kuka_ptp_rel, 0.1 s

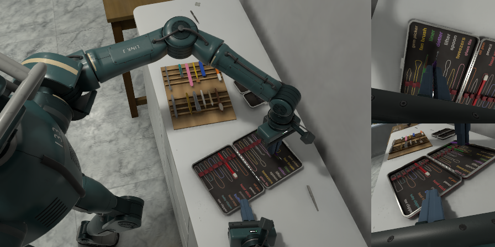R joints 63 8 -71 47 -52 64 -88, 536 100 818, -19 90 -39, 98 21 1, 0. L joints 97 36 -112 62 107 -71 -26, 603 274 840, 8 -9 -99, -76 -65 0, 4. Torso joints 310. Base. Camera 422 -244 1747, -8 52 -85, 99 16 1

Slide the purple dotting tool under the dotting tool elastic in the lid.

R: GRIP(0.2)
L: PTP_REL {A1 -0.97, A2 -0.37, A3 0.09, A4 -0.50, A5 -0.37, A6 0.88, A7 0.20}
L: GRIP(0.0)
